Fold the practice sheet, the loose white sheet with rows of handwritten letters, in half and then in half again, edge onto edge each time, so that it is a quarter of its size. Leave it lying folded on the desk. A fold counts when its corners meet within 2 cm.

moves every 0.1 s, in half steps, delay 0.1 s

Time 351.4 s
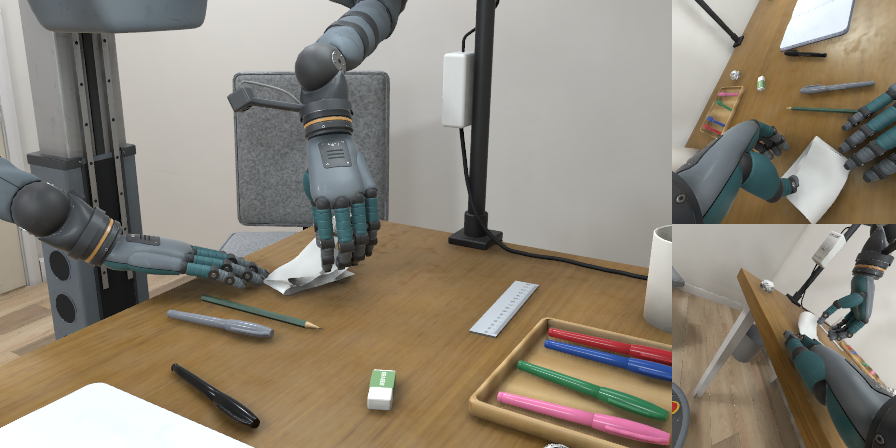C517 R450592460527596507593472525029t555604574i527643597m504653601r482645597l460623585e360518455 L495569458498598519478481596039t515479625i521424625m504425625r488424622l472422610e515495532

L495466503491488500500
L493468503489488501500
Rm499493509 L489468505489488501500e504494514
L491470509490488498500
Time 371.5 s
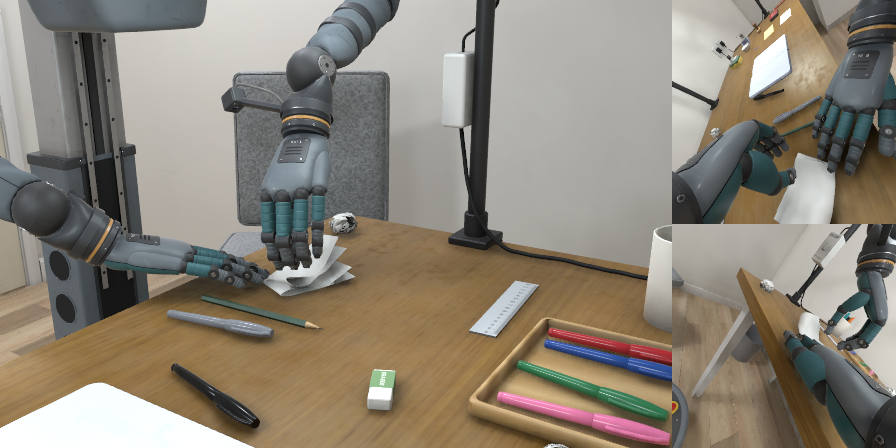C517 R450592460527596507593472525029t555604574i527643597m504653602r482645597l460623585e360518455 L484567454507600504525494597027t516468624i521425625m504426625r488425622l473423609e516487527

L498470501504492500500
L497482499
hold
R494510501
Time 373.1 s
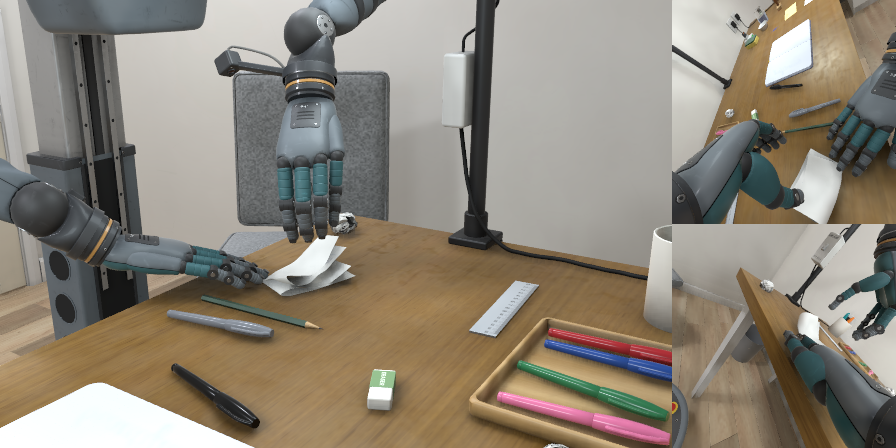C517 R450592460528596507593472525029t555604574i527643597m505653603r482645597l460623585e360518455 L488557455504599512505488599072t515497625i521410625m504410625r488409621l473410609e518481527

Rm500491508 L512492507504482503500
L511494510505482502500
L513496509505482502500
L514498511505480502500
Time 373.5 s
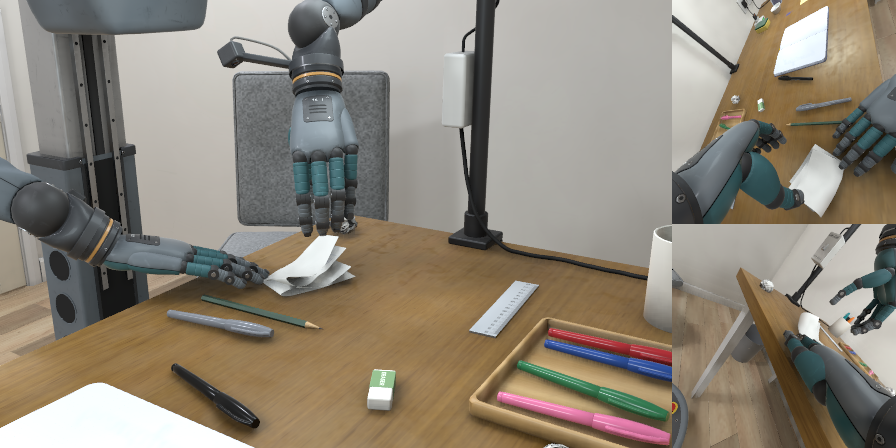C517 R450592460527596507593472525029t555604574i527643597m505653602r482645597l460623585e360518455 L491556457500599516492484598073t515497624i521410625m504409625r488409621l473410609e519480528

L514502511506478504500
L512504512506480504500
L515504513506480504500
L515504513506480504500
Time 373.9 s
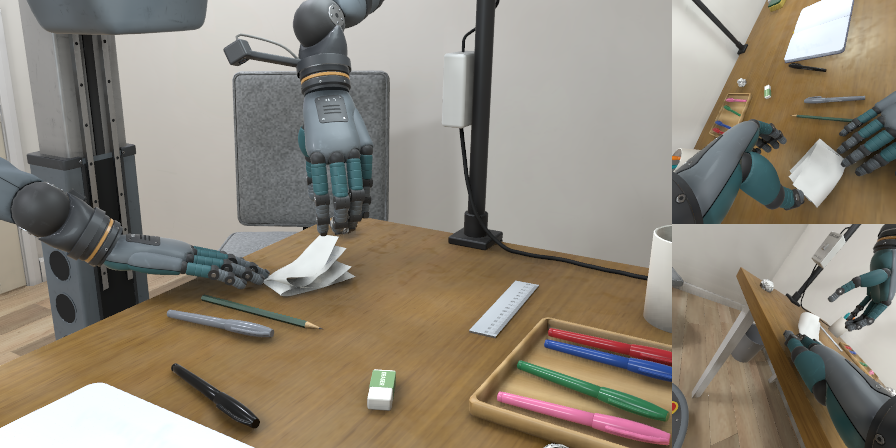C517 R450592460527596507593472525029t555604574i527643597m505653602r482645597l460623585e360518455 L494556459495598520477479595073t515497624i521410625m504409625r488409621l473410609e519481529

L512506512507480506500
L512506512509482505500
L510508511508486503500
L509508509505488502500
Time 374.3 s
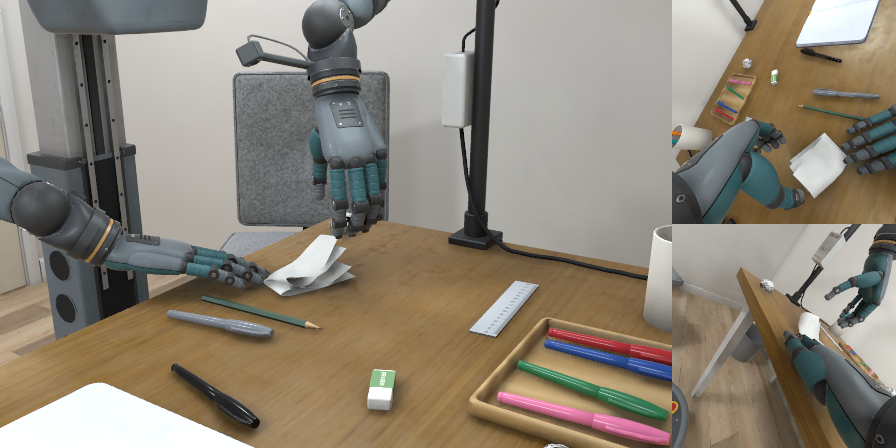C517 R450592460527596507593472525029t555604574i527643597m505653602r482645597l460623585e360518455 L496557462489596524466473590073t515497624i521410625m504409625r488409621l473410609e519481530

L506512508505490502500
L503520505506494504500
Rm500492509 L498532505504496503500
L496538506503498501500e492516493
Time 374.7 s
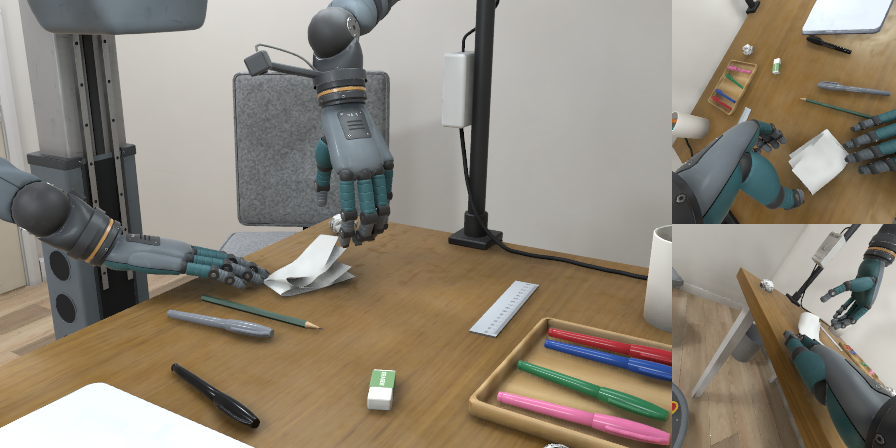C517 R450592460527596507593472525029t555604574i527643597m504653602r482645597l460623585e360518455 L497561463484595528460468586073t515497624i521410625m504409625r488409621l473410609e519483529

L497540508503500501500
L497540508
Rm500491510 L495536509
L497528508
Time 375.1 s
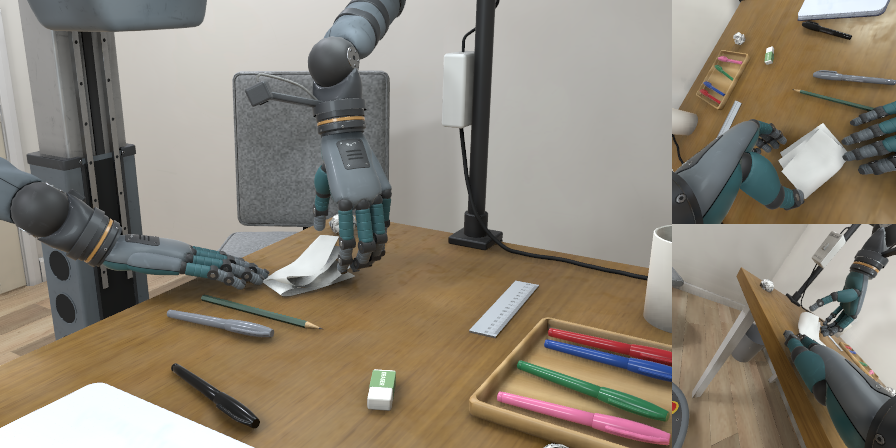C517 R450592460527596507593472525030t555604574i527643597m504654602r482645597l460623585e360517455 L497570464483594529460466585073t515497624i521410625m504409625r488409621l473410609e517487528

L499518507
Rm500492508
Rm500493507
Rm500492507
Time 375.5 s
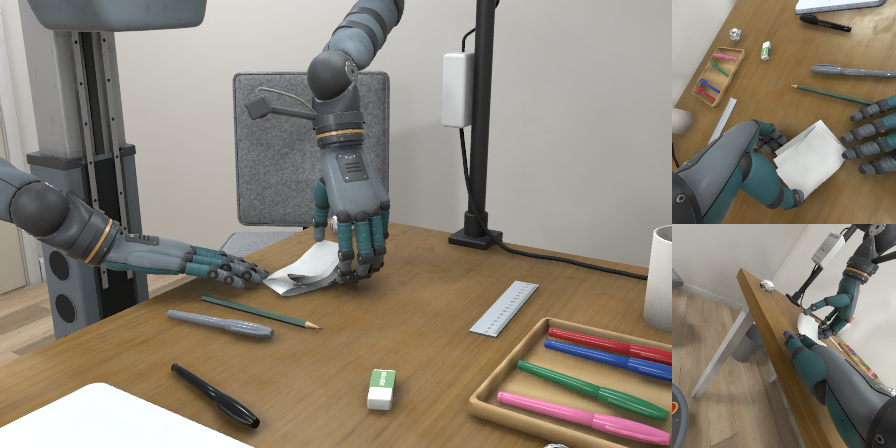C517 R450592460527596507593472525030t555604574i527643597m504654602r482645597l460623585e360517455 L497573465484594529460467585073t515497624i521410625m504409625r488409621l473410609e516490529

Rm500491509
hold
L498498501503500501500
Rm500490509
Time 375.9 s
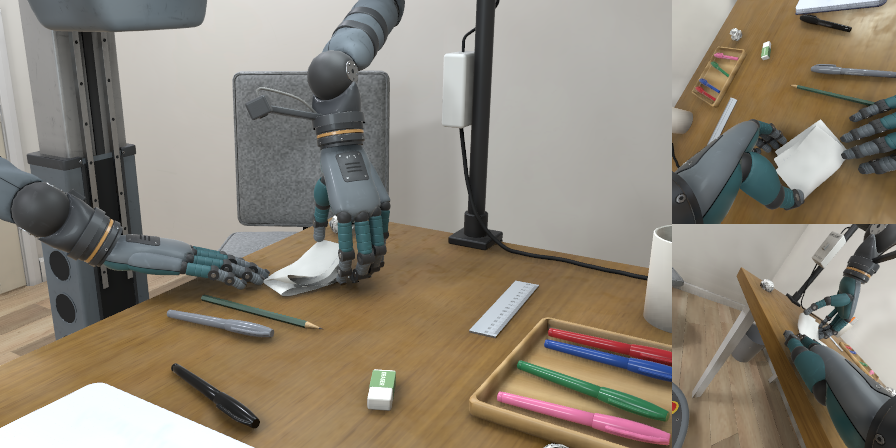C517 R450592460527596507593472525030t555604574i527643597m504654601r482645597l460623585e360518455 L497573465484594529460467585073t515497624i521410625m504409625r488409621l473410609e516490529

L500498500505500502500
L501500502505500502500
L498500501505500502500
Rm500491510 L496500502505500502500
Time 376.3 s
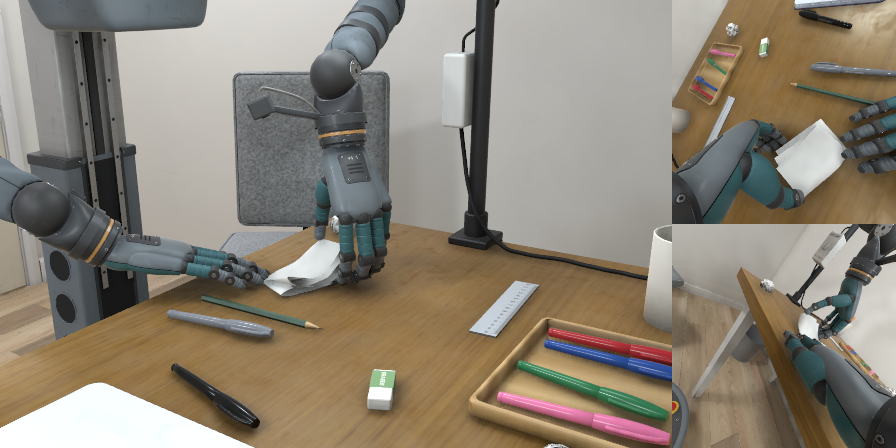C517 R450592460527596507593472525030t555604574i527643597m504653601r482645597l460623585e360518455 L497573465482593533460462584073t515497624i521410625m504409625r488409621l473410609e516489527

L497500504
L496500506503500501500
Rm501490510 L495500509
Rm501490510 L494500511
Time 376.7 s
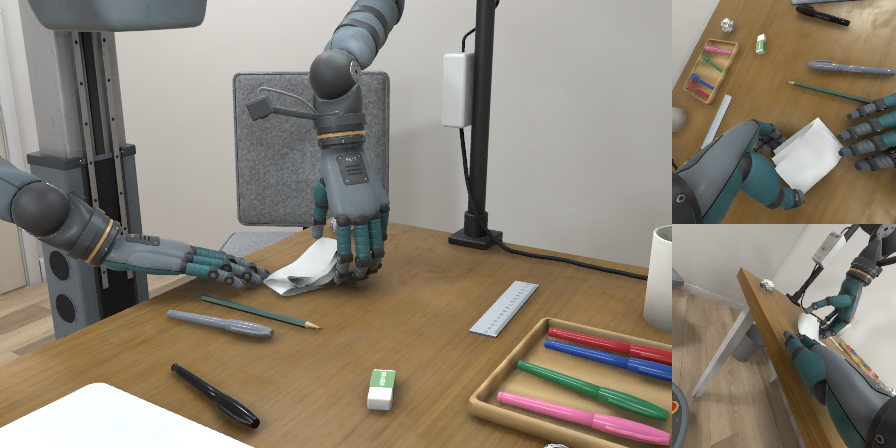C517 R450592460527596507593472525030t555604574i527643597m504654601r482645597l460623585e360518455 L496573466481591536461460583073t515497624i521410625m504409625r488409621l473410609e516489526

L493502514
L495506509
Rm500490510 L498506505
L499506503
